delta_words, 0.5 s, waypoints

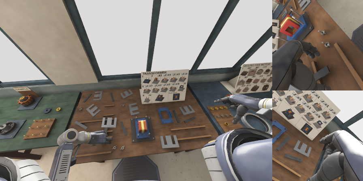R 454 419 224, 0 100 0, -18 0 98, 72, tips 15 -12 123, 15 105 124, 6 43 74, -10 40 66, -21 39 60. L -221 695 136, -1 99 12, -100 0 -9, 76, tips 15 -1 125, 23 -90 126, 6 -94 125, -10 -40 66, -21 -39 59. Base. Camera 1540, 0 76 65, 100 0 0

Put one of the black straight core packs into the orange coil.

R right 0 close 1t500500500i500500500m500500501r500500501l501500500 L left 1 down 17 away 1 tipleft 1 close 40t500479500i500518500m500521500r500500500l500500500 B500500500
